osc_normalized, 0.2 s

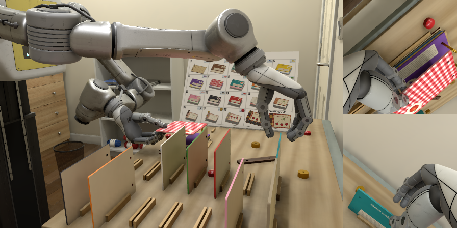R 891 -158 990, 0 0 -100, 100 9 0, 24, tips 15 31 134, 25 71 136, 7 71 135, -12 72 131. L 559 -16 925, 100 -1 2, -2 -6 100, 0, tips 17 -42 134, 25 -58 135, 7 -56 134, -11 -53 132. Base. Camera 912 -821 1198, -36 90 -25, 93 36 -4

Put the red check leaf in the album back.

[0.007, -0.005, -0.120, 0.001, 0.001, -0.014, 0.53, 0.000, 0.000, 0.000, 0.000, 0.000, 0.000, 0.000, 0.000, 0.000, 0.000, 0.000, 0.000, -0.002, 0.044, -0.001, 0.023, -0.018, 0.000, 0.99, 0.000, 0.000, 0.000, 0.000, 0.000, 0.000, 0.000, 0.000, 0.000, 0.000, 0.000, 0.000, 0.000, 0.000, 0.000]
